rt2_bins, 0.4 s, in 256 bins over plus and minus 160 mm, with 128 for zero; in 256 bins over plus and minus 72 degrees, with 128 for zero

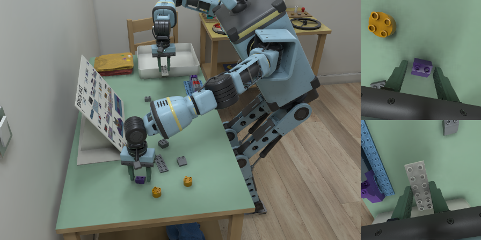R 460 -99 116, 0 0 -100, 100 1 0, 31. L 602 545 17, -1 0 -100, 97 -25 -1, 49. Base. Camera 559 1457 893, -9 -81 -57, -99 12 -1

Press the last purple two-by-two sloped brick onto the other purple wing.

0 128 128 128 128 128 128 254 128 128 128 128 128 128 235 128 128 128
